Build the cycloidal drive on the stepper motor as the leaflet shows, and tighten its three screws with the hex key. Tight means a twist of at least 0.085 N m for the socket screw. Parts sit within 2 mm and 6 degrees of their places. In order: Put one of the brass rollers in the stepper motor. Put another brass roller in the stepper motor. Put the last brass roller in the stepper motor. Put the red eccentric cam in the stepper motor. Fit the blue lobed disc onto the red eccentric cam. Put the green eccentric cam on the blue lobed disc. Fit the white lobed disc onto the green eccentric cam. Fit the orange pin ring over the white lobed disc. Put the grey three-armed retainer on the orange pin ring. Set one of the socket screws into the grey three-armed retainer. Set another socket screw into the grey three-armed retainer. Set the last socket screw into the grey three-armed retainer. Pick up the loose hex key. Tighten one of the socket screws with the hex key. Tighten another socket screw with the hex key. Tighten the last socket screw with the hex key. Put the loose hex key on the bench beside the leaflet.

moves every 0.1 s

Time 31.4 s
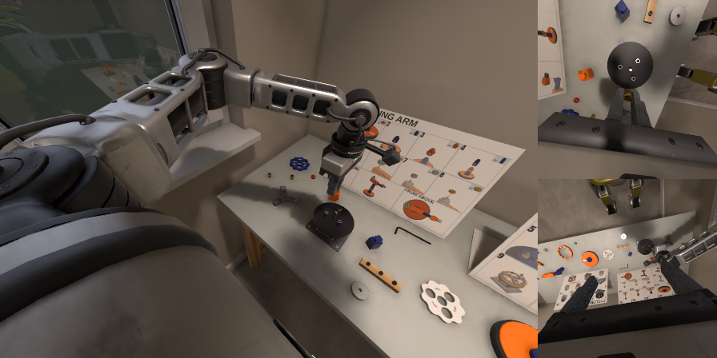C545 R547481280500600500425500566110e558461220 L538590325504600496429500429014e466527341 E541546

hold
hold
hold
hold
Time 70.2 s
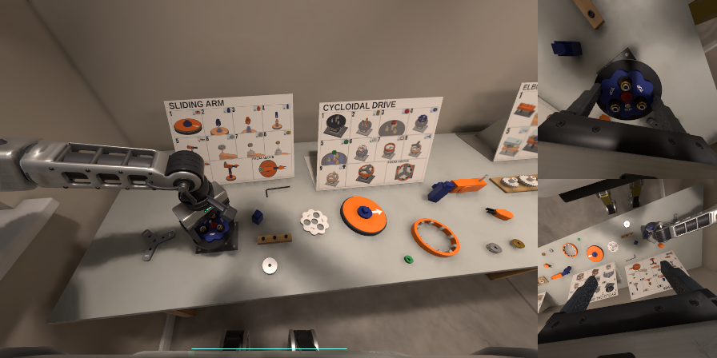C548 R499480303500600500400500500110e547460262 L456612304500600500431500428092e390535286 E500549

hold
hold
hold
L500494500
L500487500
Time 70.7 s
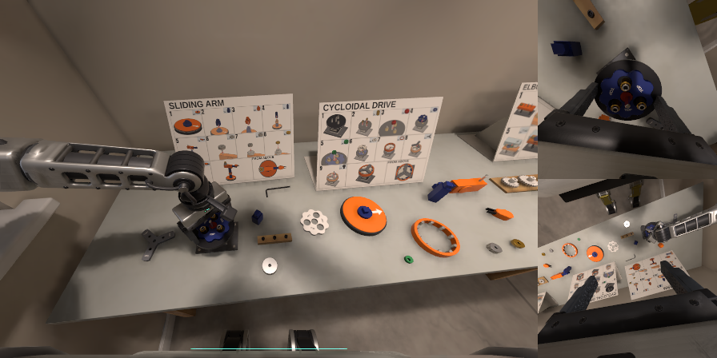C548 R499480303500600500400500500110e547460262 L456612304500600500431500428098e390535286 E500549

L503479501
L509474502
L526476506
L542481510
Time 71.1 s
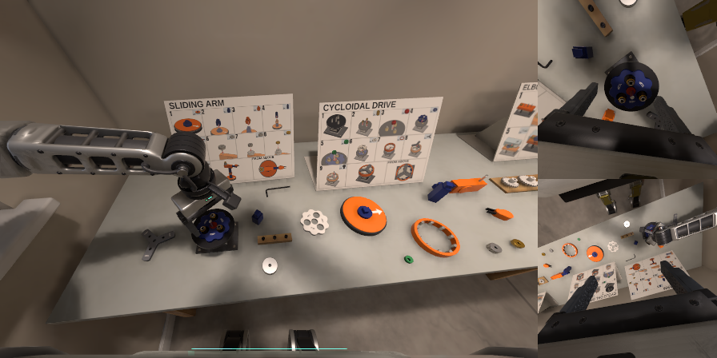C548 R498480303500600500400500500110e547460262 L462602305500600500431500428098e393531289 E500549

L547485512e543492528
L542487511e539493522
L531490507
L520494504
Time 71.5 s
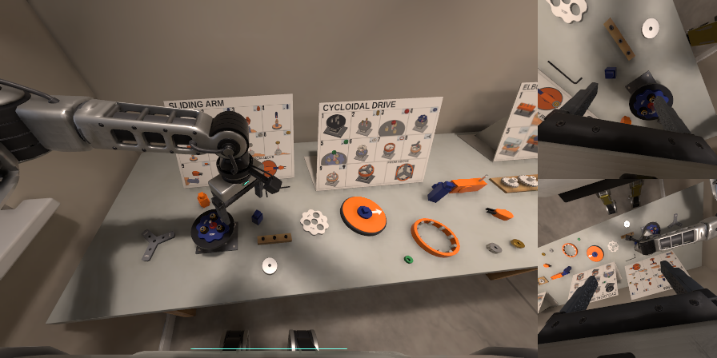C548 R499480303500600500400500500110e547460262 L479596310500600500431500428098e409529299 E500549

L510497503
hold
hold
hold
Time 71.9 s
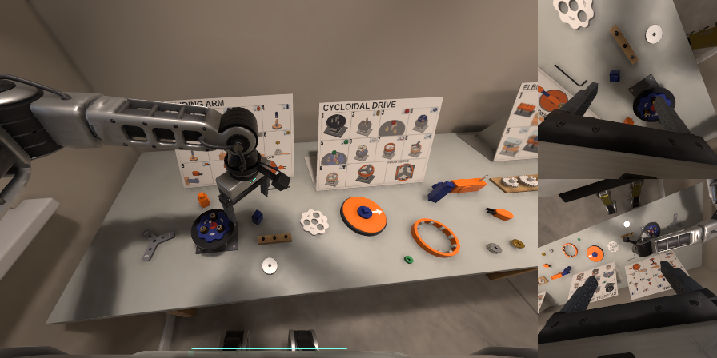C548 R498480303500600500400500500110e547460262 L482595310500600500431500428098e411529300 E500549

B498500504
B493500516
B487500533
B482499549
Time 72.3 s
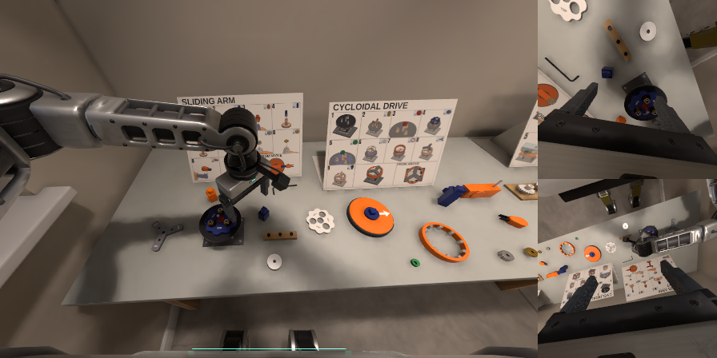C548 R499480303500600500400500500110e548460262 L482595310500600500431500428098e413529302 E500549

R498500498 L498500499 B478499560
B476498565
B476498564
R500499500 B478499558
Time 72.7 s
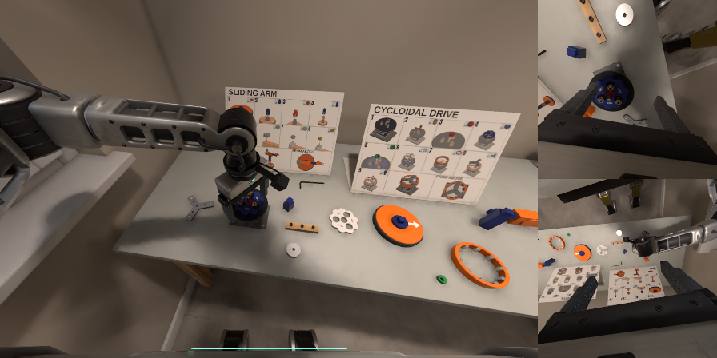C548 R498480303500600500400500500110e548460262 L481595310500600500431500428098e413529303 E500549

L501500500 B482500548
B487500534
R501501501 B494499517
R502501501
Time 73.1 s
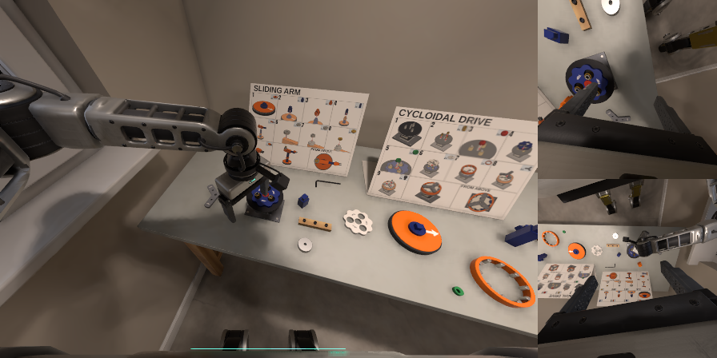C548 R498480303500600500400500500110e547460262 L482595310500600500431500428098e411529300 E500549

L502500501
R501500501
hold
hold
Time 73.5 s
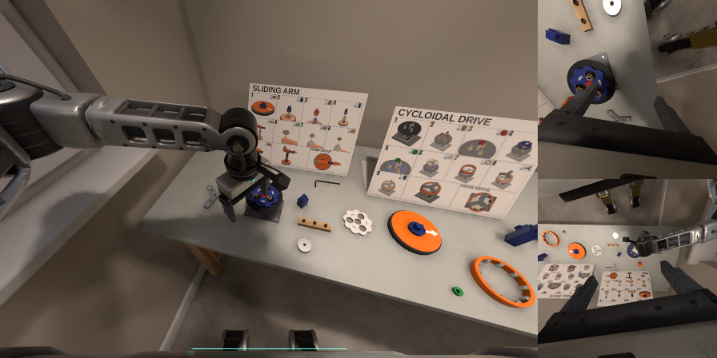C548 R499480303500600500400500500110e547460262 L482595310500600500431500428098e411529300 E500549

hold
hold
E489500
E468500
E447500
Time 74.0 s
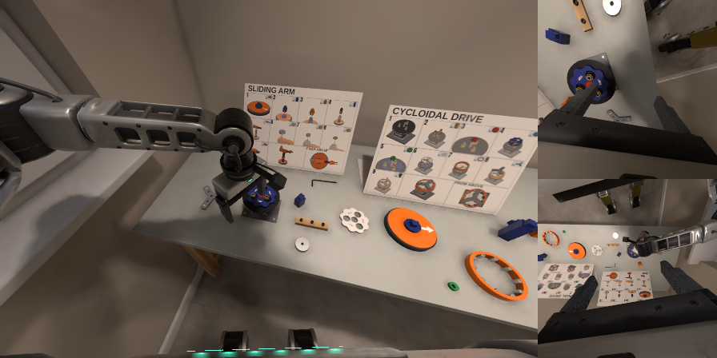C548 R495480303500600500400500496110e545460264 L478595310500600500434500425098e408529296 E498549

E443500
E459500
hold
hold
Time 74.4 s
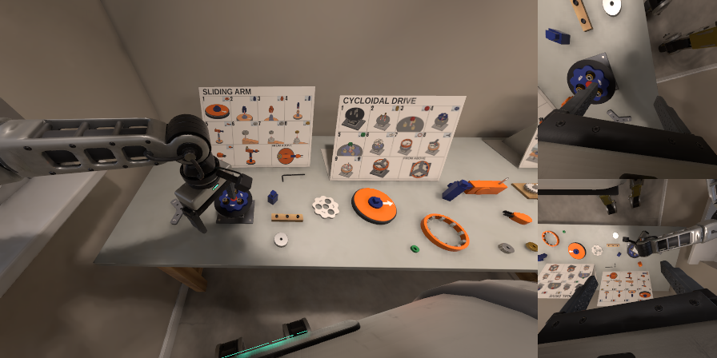C548 R480480302500600500403500476110e537460274 L462595305500600500450500413098e397529278 E486549

hold
hold
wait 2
R506505503500505500500 L498504493500501500491
R514511506500512500492 L496509484500503500471
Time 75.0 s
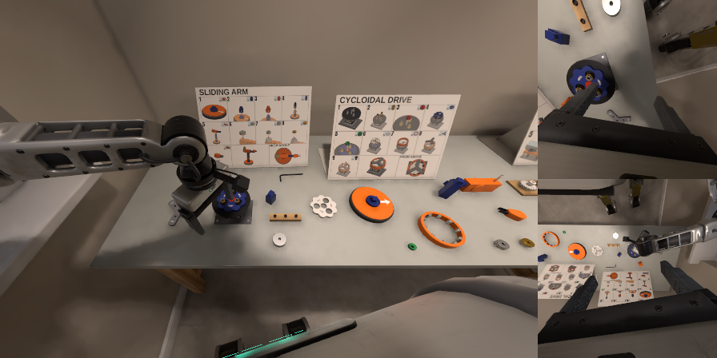C548 R481481302500600500402500478110e538460274 L462596303500600500450500413091e396529277 E486549

R525519511500521500500 L493516473500506500500
R534527514500529500486e541501505 L491522464500508500479
R541533517500535500500e549507510 L490524460500508500500
R545535519500538500493e550513513 L490523461500508500492
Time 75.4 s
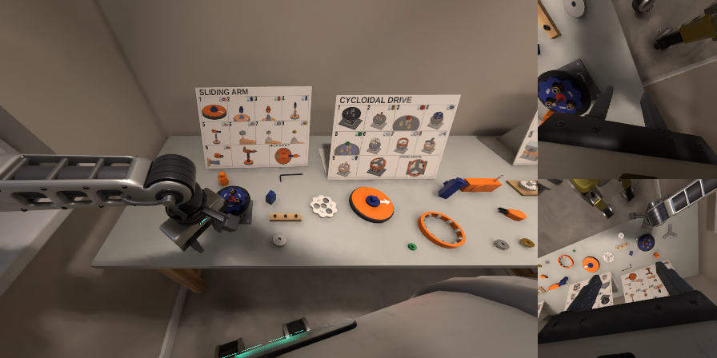C548 R495492308500600500402500519095e555460276 L458605289500600500441500419048e390534271 E486549

R547537520500539500500e549518514 L492518470499506500500
R546537520500540500494e547523513 L494512480499504500500
R546538518500540500500e545526512 L497506490
R546539516500540500493e544529509
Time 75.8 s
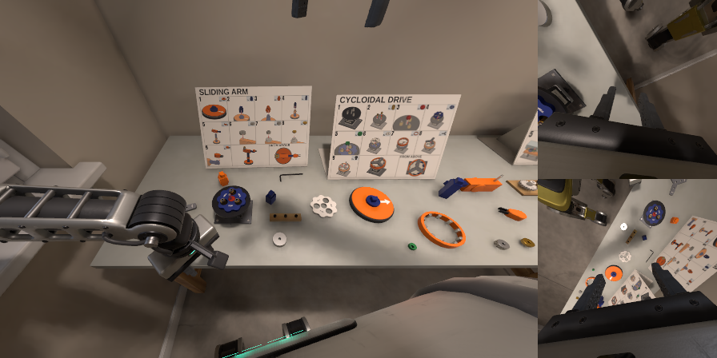C548 R515509316500600500430500571082e576470282 L455610280500600500436500423040e386537268 E486549

R545541513500541500500e543533507
R544542510500541500495e541536503
R543544506500541500500e540539500
R542545502500541499495e538541496
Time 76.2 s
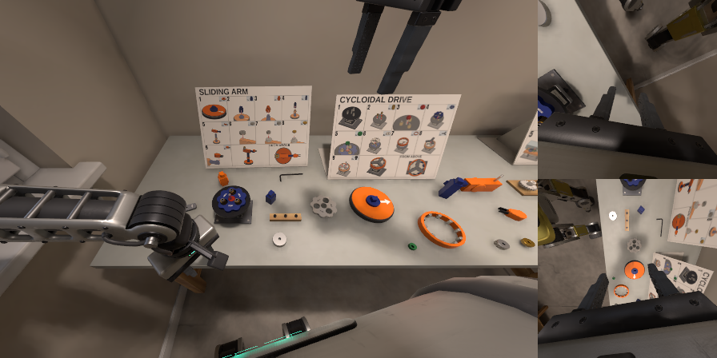C548 R534527321499600500485500599070e595486283 L455610280500600500436500423040e386537268 E486549

R541546499500540499500e536542491
R540547496500540500496e534546487
R538548492500540500500e531549483
R537549489499539500496e527551479
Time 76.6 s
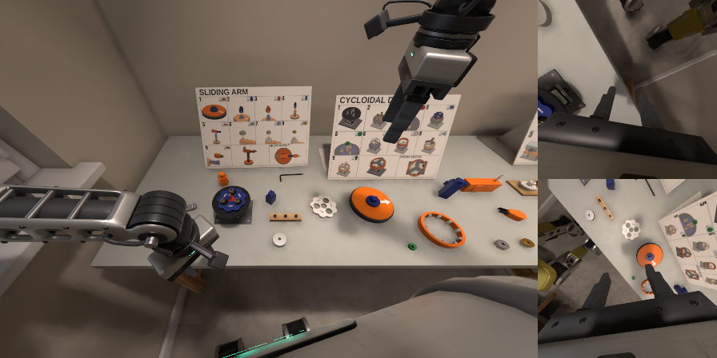C548 R552548319499600500544500590061e610506278 L455610280500600500436500423040e386537268 E486549

R535549487499538500500e524552474
R534549486500537499497e519550469
R534550485500537499500e516547464
R534550484500537500496e510541459
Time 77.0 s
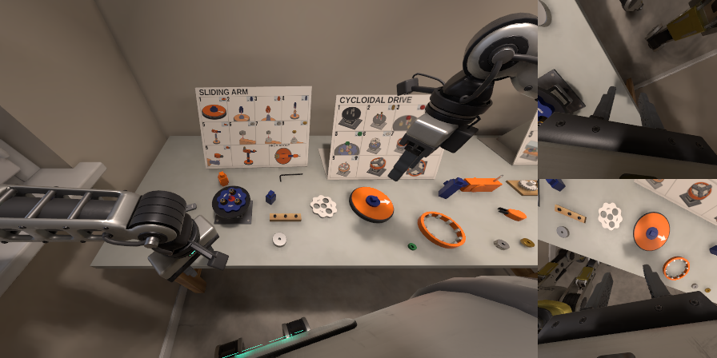C548 R567571313500600500586500552054e619529264 L455610280500600500436500423040e386537268 E486549

R535549484500537500500e507529455
R535549484500537499496
R534549485500537499500
R534550485500537500497
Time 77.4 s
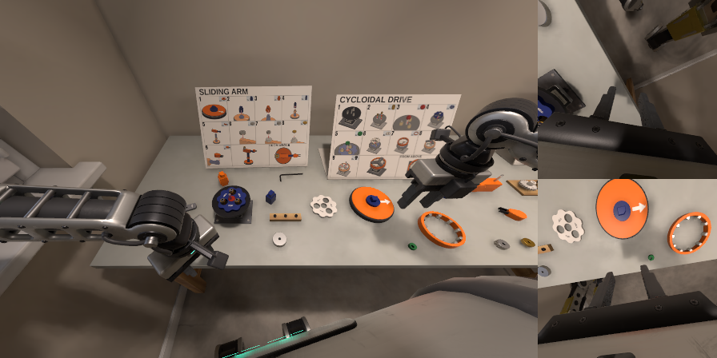C548 R582592306500600500600500497046e621539245 L455610280500600500436500423040e386536268 E486549

R534550484500537500500e496513465
R533549484500536499500e497504474
R529546487500532499500e501488487
R523542489500526500500e503481501
